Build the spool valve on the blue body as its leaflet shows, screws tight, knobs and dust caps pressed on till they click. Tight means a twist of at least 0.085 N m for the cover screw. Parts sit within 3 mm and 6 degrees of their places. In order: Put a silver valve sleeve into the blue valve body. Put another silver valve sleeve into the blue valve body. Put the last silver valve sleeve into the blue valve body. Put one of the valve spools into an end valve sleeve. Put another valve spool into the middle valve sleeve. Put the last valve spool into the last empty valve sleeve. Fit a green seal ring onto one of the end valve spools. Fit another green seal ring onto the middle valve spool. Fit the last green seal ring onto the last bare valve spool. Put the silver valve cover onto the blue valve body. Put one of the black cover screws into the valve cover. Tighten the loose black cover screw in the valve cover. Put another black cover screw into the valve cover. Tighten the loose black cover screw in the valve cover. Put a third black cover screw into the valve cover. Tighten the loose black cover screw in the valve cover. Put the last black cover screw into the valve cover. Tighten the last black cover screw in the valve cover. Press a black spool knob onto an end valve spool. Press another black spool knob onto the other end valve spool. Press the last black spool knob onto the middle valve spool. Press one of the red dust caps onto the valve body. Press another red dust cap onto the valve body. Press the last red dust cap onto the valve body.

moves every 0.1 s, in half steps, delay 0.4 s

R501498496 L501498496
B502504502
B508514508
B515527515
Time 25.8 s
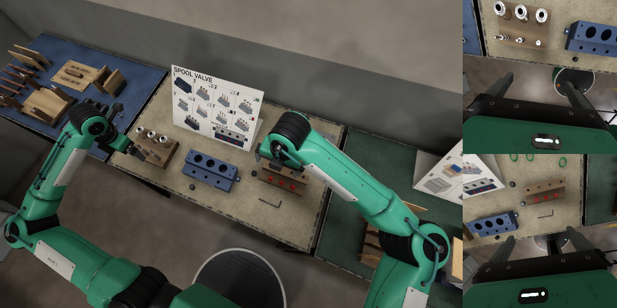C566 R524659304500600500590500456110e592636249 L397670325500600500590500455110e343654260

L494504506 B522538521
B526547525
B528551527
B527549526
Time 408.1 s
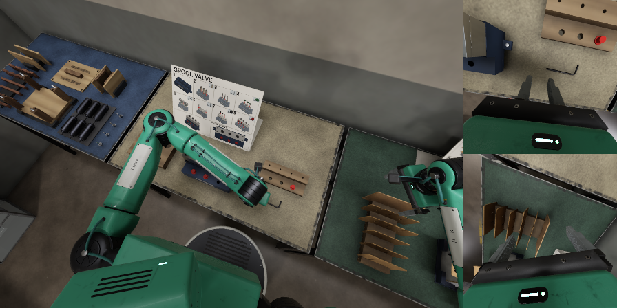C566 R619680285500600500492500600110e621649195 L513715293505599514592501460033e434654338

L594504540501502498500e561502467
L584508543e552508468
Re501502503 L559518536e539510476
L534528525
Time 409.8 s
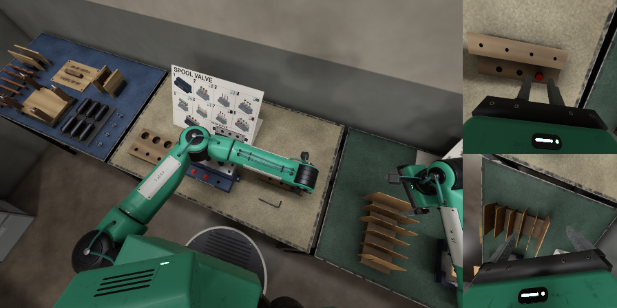C566 R618680285500600500492500600110e621650195 L551723306506599514591500459033e459659326

L498512499
L498506499
L496502499
L496500499
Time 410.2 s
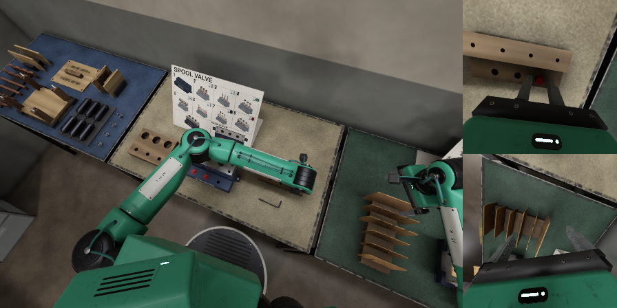C566 R619680285500600500492500600110e621650195 L551729306506599514591500459033e459662325

hold
L498498499500498500467
hold
hold
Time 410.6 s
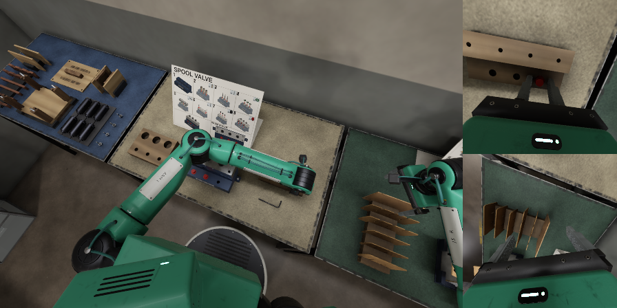C566 R618680285500600500492500600110e621650195 L550730306506599514591500459033e459663325

hold
hold
L497490497
L496480499
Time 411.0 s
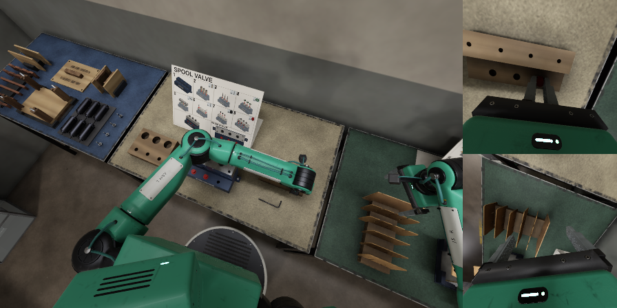C566 R618680285500600500492500600110e621650195 L551730306506599514592500460015e459663325

L498472499
L498472499
L498478499
L496486501
L496492499
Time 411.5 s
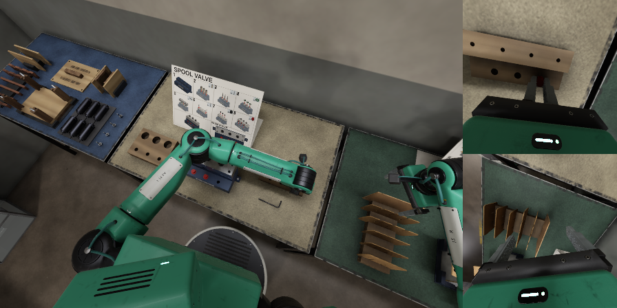C566 R618680285500600500492500600110e621650195 L550727306506599514592500460015e458662325

L498496499
hold
hold
L477492494e486492510
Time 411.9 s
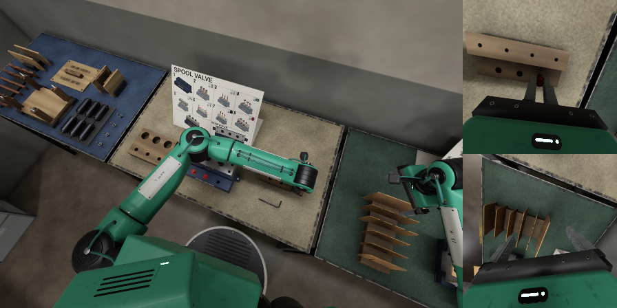C566 R618680285500600500492500600110e621650195 L550724306506599514592500460015e458660326

L452486487e467488522
L425480483e448488532
L408478484e433490537
L397478486e424488538
L392478486e421484537
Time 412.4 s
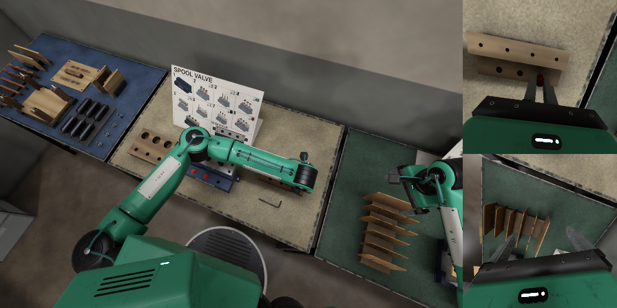C566 R619680285500600500492500600110e621649195 L548723305506599514592500460015e455659328

Re501506504 L391478490
L389480494
L390478498
L389482502
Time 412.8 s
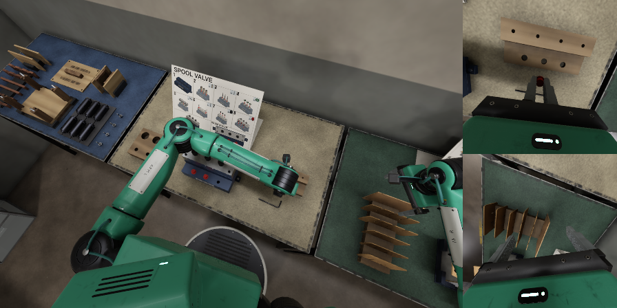C566 R618680285500600500492500600110e621650195 L528719302507599514592499460015e439655336

L391480507500502500500
L392480512
L391480518
L397482524
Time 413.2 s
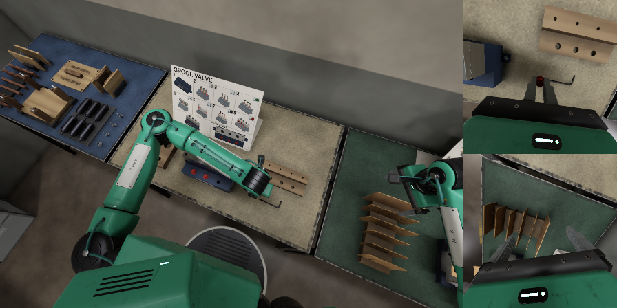C566 R618680285500600500492500600110e621650195 L505715301506599514592500460015e420653342

L413488530e398490493
Re501500504 L433498533e414492490
L458514527
L481528518
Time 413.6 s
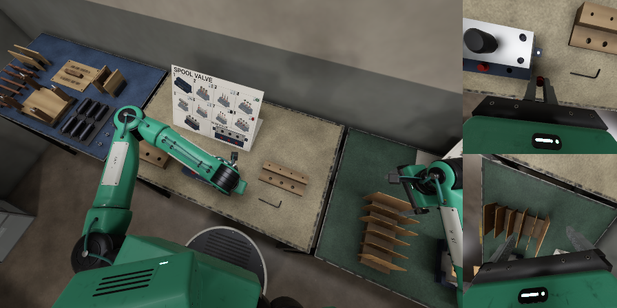C566 R618680285500600500492500600110e621650195 L483711304507599514591499459015e396651343

L495526509
L497520501
L498512499
L498506499
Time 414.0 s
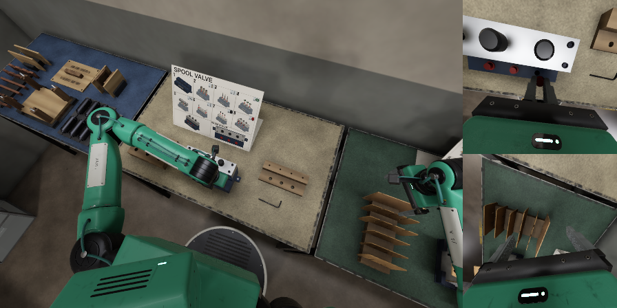C566 R618680285500600500492500600110e621650195 L471712310507599514591500459015e383651341

hold
hold
hold
L496502499
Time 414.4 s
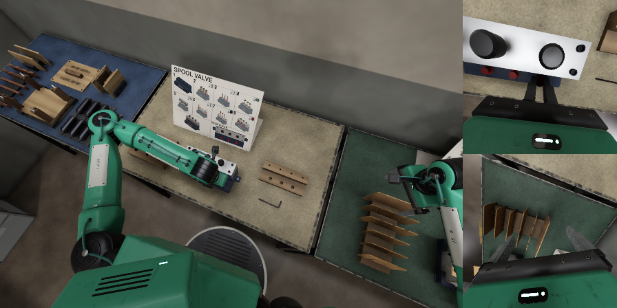C566 R618680285500600500492500600110e621649195 L471716311506599514591500459015e383654341

L496506499
L496510499
L498512499
L498512499
L498512499
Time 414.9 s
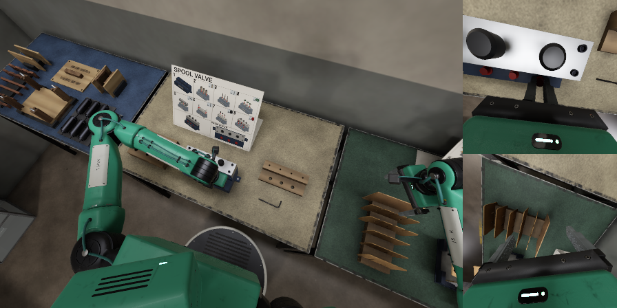C566 R618680285500600500492500600110e621649195 L471717311506599514591500459015e382654341

L496514499
L496514499
L498514499
L496516499
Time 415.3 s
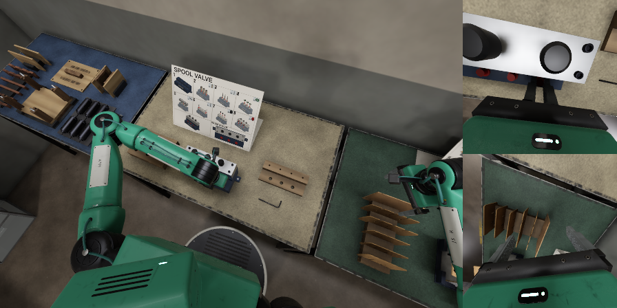C566 R618680285500600500492500600110e621649195 L471720311506599514591500459015e382656341

hold
hold
L496508499
L496502499
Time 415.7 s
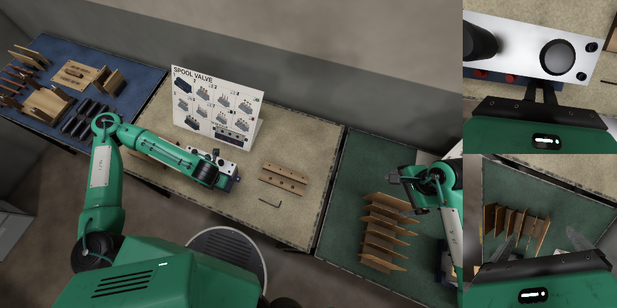C566 R618680284500600500492500600110e621649195 L471721311507599514591500459015e382657341

L496500499
hold
hold
hold
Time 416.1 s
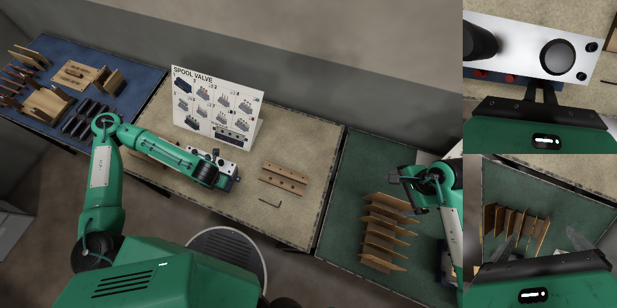C566 R619680285500600500492500600110e621650195 L471721311507599514591500459015e382657341

L496500499500500500514
L496500499500500500511
hold
hold
L498494499
